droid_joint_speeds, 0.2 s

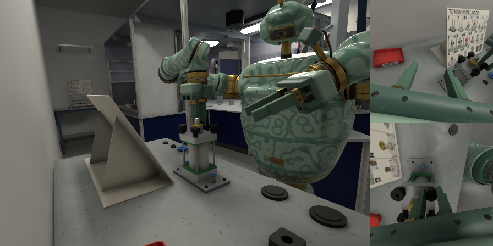R joints 119 32 -90 107 -112 115 122, 463 -110 1014, 0 2 -100, -99 -10 0, 22. L joints 88 60 -64 128 82 -52 -139, 536 118 1071, 61 -67 -43, -74 -68 0, 56. Torso joints 236. Base. Camera 893 317 1125, -64 -74 -18, -75 66 -5

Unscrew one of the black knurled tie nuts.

[0.15, 0.01, -0.17, 0.03, 0.17, -0.20, -2.08, 1.00, 0.00, 0.00, 0.00, 0.00, 0.00, 0.00, 0.00, 0.49, 0.000, 0.000, 0.000, 0.00]
